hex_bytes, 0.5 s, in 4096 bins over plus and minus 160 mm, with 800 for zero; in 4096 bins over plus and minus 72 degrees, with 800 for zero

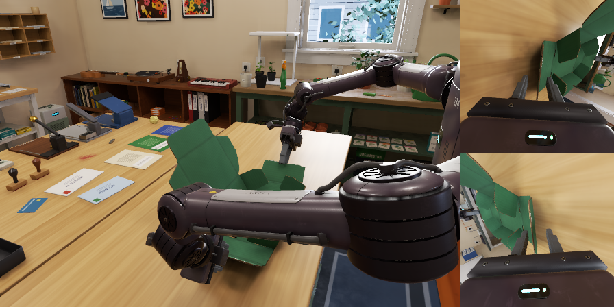R 182 491 1030, -29 71 -64, 28 70 65, 38. L -29 491 555, 29 71 64, 29 -70 65, 38. Base. Camera 1416, -1 40 92, 100 1 0

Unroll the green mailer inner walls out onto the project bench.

7FD7C696E821803804B1580483D9697E98067F7AB5800800800
